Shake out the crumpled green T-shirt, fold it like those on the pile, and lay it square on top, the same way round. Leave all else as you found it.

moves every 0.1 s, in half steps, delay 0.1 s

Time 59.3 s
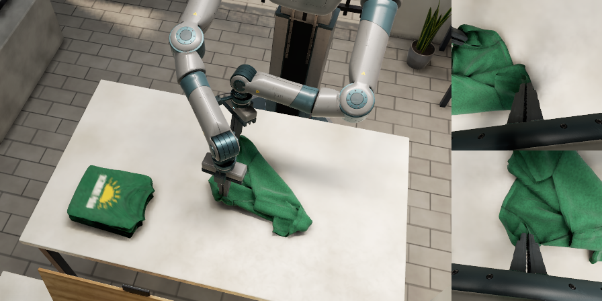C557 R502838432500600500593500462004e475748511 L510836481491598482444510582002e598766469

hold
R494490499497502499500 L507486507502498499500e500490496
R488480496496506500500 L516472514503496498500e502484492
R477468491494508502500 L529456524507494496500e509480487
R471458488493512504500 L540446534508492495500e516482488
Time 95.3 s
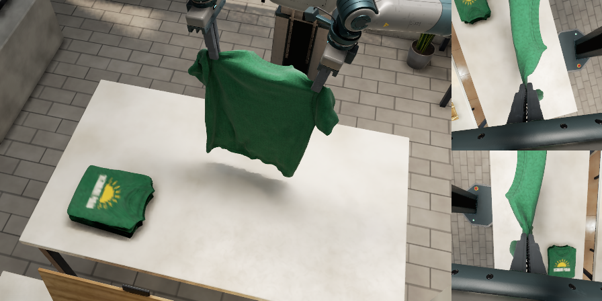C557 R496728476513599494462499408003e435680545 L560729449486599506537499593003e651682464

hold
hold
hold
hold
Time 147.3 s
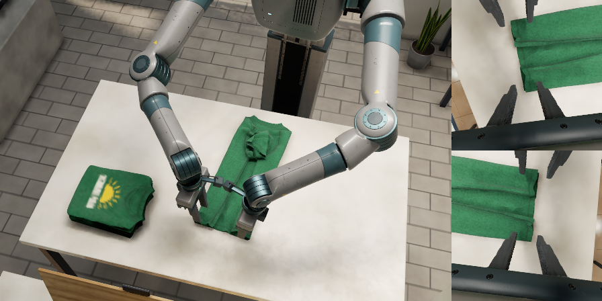C557 R483836413511599494462499408044e446763497 L517837400489599504538500593044e598739427

hold
R503506501 L501506502
R504516502500500500503 L501514502500500500503
R503532501 L501528502
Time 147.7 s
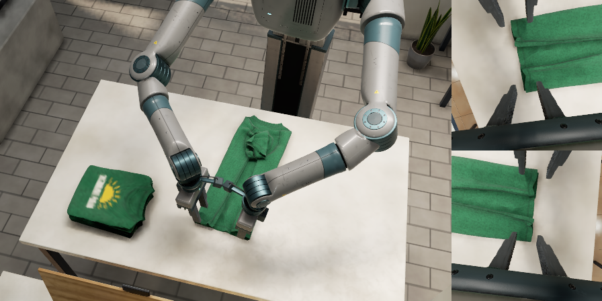C557 R483836412511599494462499408044e446763496 L517837399489599504538500593044e598739427

R503542498500500500497 L501540502500500500497
R502550496 L501548502
R502550496500500500497 L503548501
R501544497 L501540502
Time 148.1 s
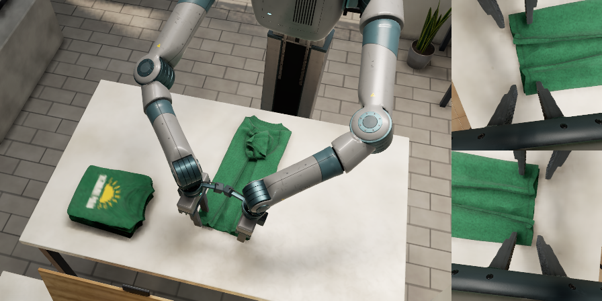C557 R484844412512599495462500408043e449766496 L517844399489599505538500593042e597743428

R502532499498500501500 L501530502
R502518499 L498518501
R501508502
hold
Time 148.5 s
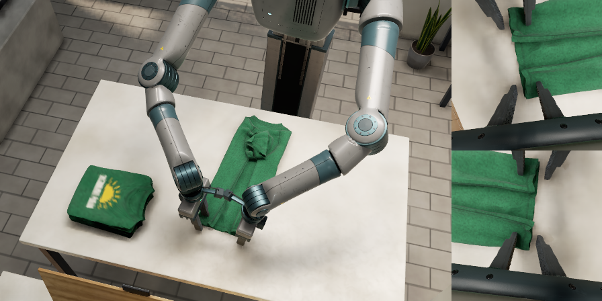C557 R484849411511599495462499408043e452768496 L517849399489599505538500593042e595747429

hold
L501500502
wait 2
L501502502
hold
R501504502
hold
R499502503
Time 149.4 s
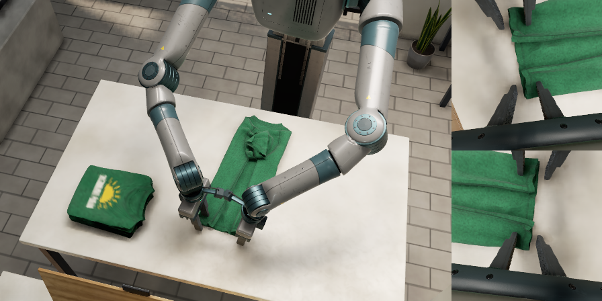C557 R484849411511599495462499408043e452768496 L517849399489599505538500593042e595748430

L501504502
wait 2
R500502504500500500497 L500502504500500500497
R504502510 L504502510
R506502513500500500497 L505502511500500500497
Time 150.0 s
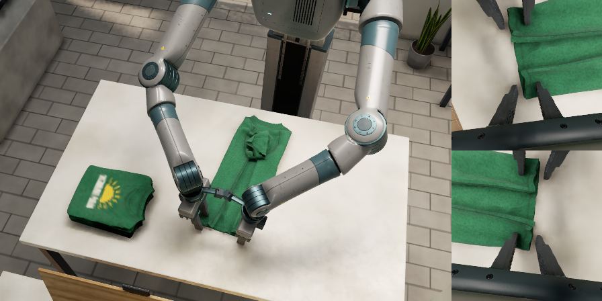C557 R484849411511599495462500408040e452768495 L517849399490599505538499593040e595748430

R505504516 L506502513
R504504514500500500497 L504502514497500499497
R504502514 L507502515
R504502514500500500497 L506504513500500500497
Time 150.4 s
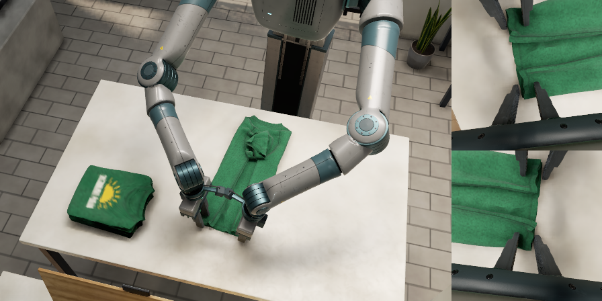C557 R485849413511599495462499408033e451769497 L517849401490599504538500593033e596748429

R504504514 L506504513
R503504512500500500497 L506504513500500500497
R505504511 L506502513
R505504511500500500497 L506504513500500500497
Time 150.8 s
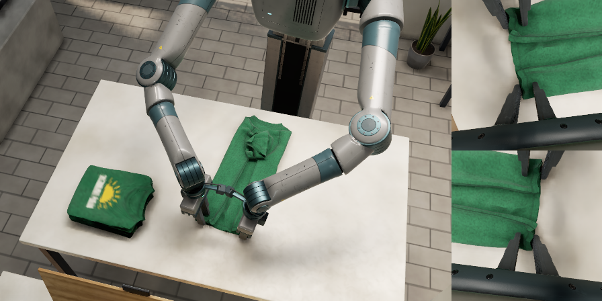C557 R485849414511599495462500408027e450769498 L518849402490599504538500593027e597747429

hold
R503504508500500500497 L503504508500500500497
hold
R500504504498500501497 L500504504500500500497
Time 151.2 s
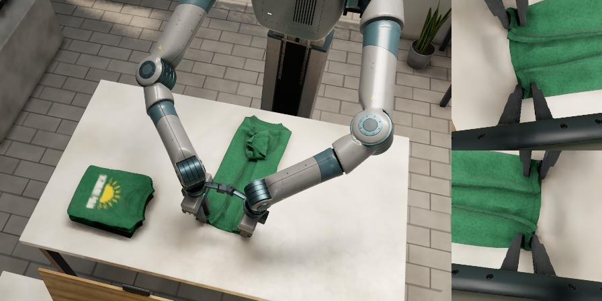C557 R486849415511599495462500407021e450770498 L518849403490599504537500593021e598747429

hold
R499504503500500500497 L502504503500500500497
hold
R499502503500500500497 L501504502498500501497
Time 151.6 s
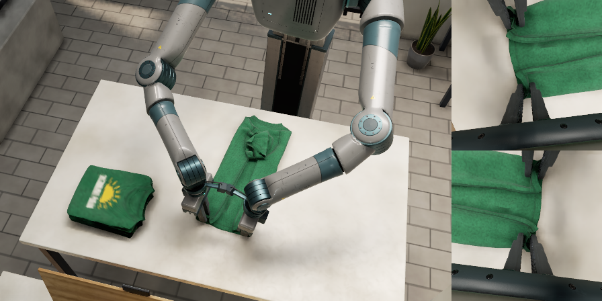C557 R486849416511599495462499407015e449770498 L519849404490599505537499593015e598747429

hold
R498504501498500501497 L501504502500500500497
L501504502500500500500
R498504501500500500497 L501504502500500500497
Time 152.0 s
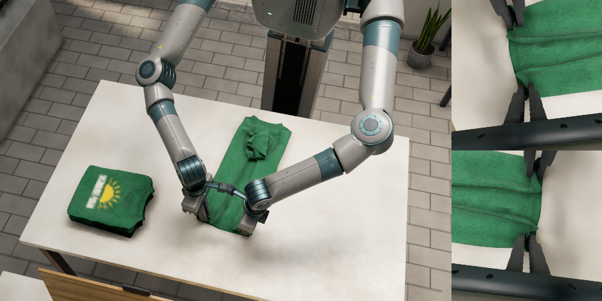C557 R486849416511599495462499407010e449770498 L519849404490599505537499593009e598747429

hold
R499502503500500500497 L501504502500500500497
hold
hold
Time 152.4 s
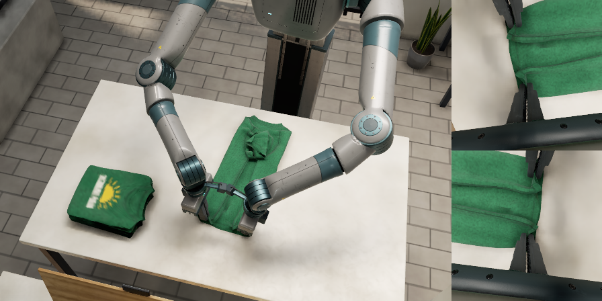C557 R486849416511599495462500407004e450770498 L519849404490599505537499593003e598747429

R502490511502500499500 L504488510502502499500
R506476520507500496500 L509472518506502498500
R511452533513500494507 L513452532512502497507
R517434541517498494500 L517434546514502496500
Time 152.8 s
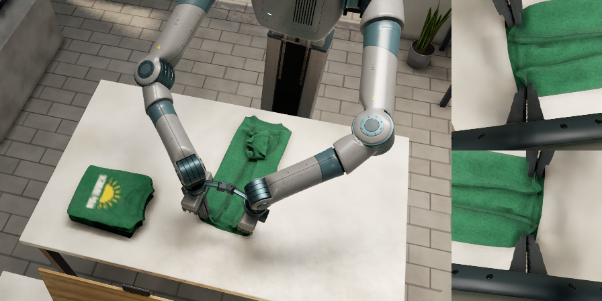C557 R486847417512599497462502407004e449770499 L519847405491599507538497592003e599747428

R520424551 L519426557512502497500
R521426555 L523426559e535452488
R522430562 L527430561e537454488
R523434563 L525432562
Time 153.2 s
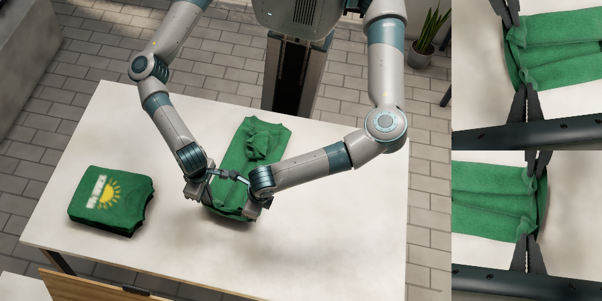C557 R489835425514599503463508407004e444766500 L522836413492599512539492592004e605740426

R523436566 L524436565
R521438567 L526438567
R522438569 L526438567500500500500
R522440569500500500500 L527440566
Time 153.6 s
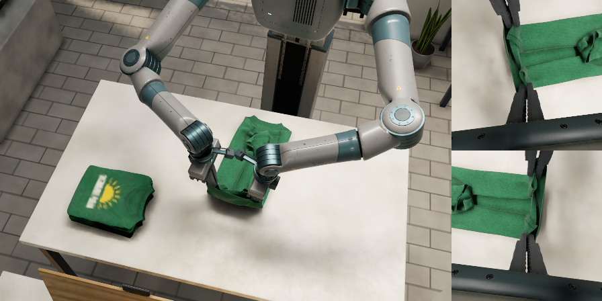C557 R493825435514599503463508407004e438765504 L527825424492599512539492592004e612733425

R526438567497500502500 L524440565496500500500
R526436564494500502500 L524440565494500502500e525460498
R526438564494500502500 L523442566494500502500e525456498
R524442565494502502500e479482511 L527444568494498502500
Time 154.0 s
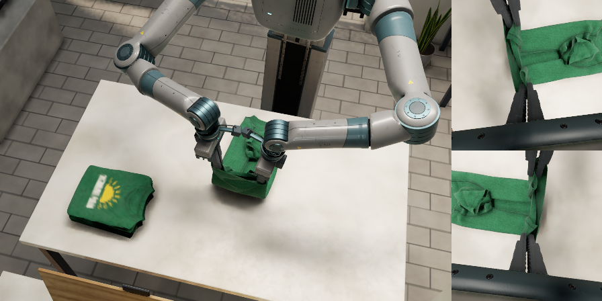C557 R498815446513599500463505407004e433763508 L531815434491599509539495592004e618726424

R526452571493502504500 L529452572494498502500
R528462574493502504500 L531462575492498503500
R531482580492500503500 L534484580492500503500
R531500580492500503500 L532504581490500504500
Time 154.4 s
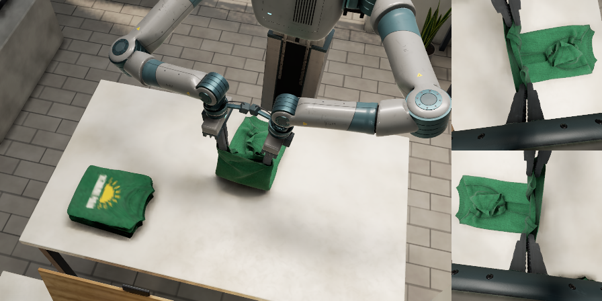C557 R502807457511599495462500408004e430761510 L536808446489599504537500593004e623720424

R530522578492500503500 L530522578490500504500
R530536573492502503500 L529536572493498504500
R529546572492502503500 L528546570493498504500
R528552570492502503500 L527554568493500504500
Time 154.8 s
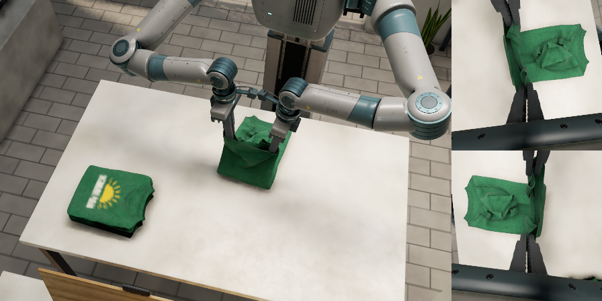C557 R507811470509599490461494408004e429765514 L541812458487599499537506593004e624722424

R529554569492500503500 L525558569492500503500
R529554569492500503500 L522558569492500503500
R531554568490500504500 L521554567492498503500
R530552566490500504500 L523552566490498504500
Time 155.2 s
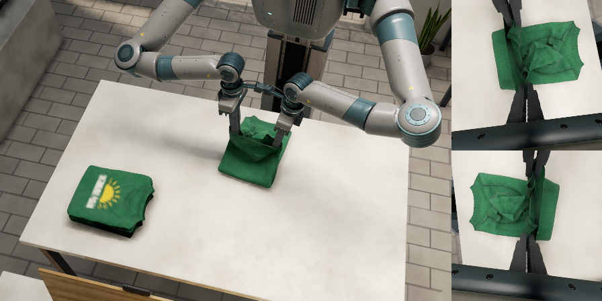C557 R512820481508599485461489409004e430773519 L545821469485599495536510593004e622732425

R527554566490502504500 L526554567490498504500
R524554565490502504500 L527558568490500504500
R524556565490502504500 L525558569490500504500e475586520
R523554566492500503500 L525556569490500504500e474588526
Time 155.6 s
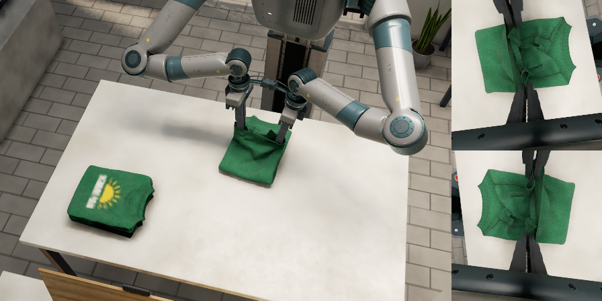C557 R517829492505598480460483410004e433782525 L550831480483598490535516592004e619746427

R524554568493500504500 L528552570490498504500e476588529
R525552569495500503500 L529550569
R525544562495500503500 L526542559495500503500
R522530550 L520532547
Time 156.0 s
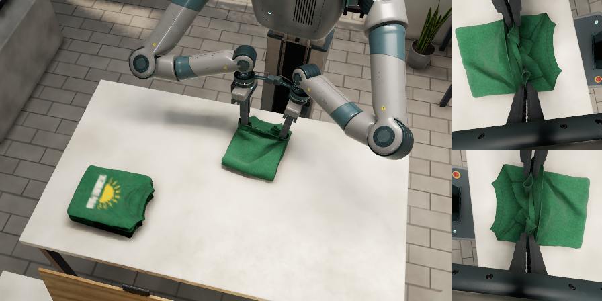C557 R521838502503597476461479411004e437791532 L554840491481597485534521592004e615761432

R515516531 L512520530498500501500
R507508515
hold
hold
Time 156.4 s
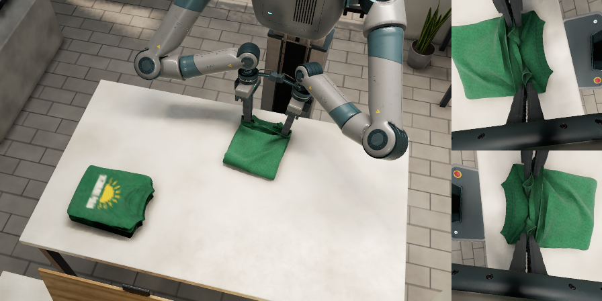C557 R523842507502597475461478411004e440796535 L556843496481597484534522591004e614768436

hold
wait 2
R502502506500500500515 L501498502500500500515
R502506511500500500510 L501498502500500500510
hold
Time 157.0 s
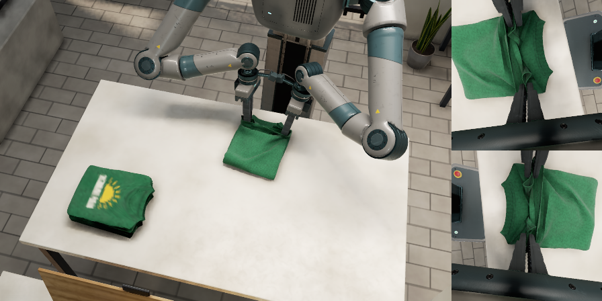C557 R523842507502597475461478411018e440796536 L556843496481597484534522591016e614768436

hold
hold
L501500502
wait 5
R502500503502500499526 L499496503502500499526
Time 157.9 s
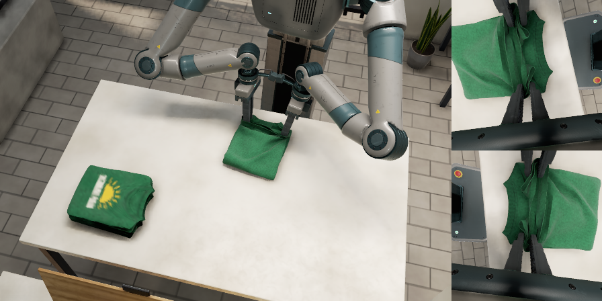C557 R523843509502597475461478411014e440796536 L556844496481597484534522591014e614768436

R504500507505500497517 L500494504505500497517
R504498510510500496500 L501492509511500495500
R505496511513498494505 L500490512515502493500
R504494514516498495500 L502490515517502494504
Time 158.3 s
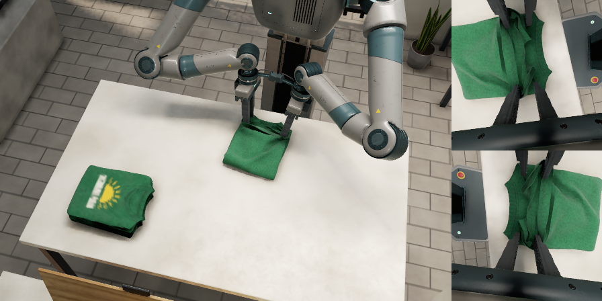C557 R524843509504597477460481410031e440796537 L556843496482597487535519592031e614767435

R505494516517498494507 L503488517517502494511
R507492519517498494500 L507488519517502494500
R508488521517498494500 L507486519517502494500
R508484521517498494500 L507482519517502494500
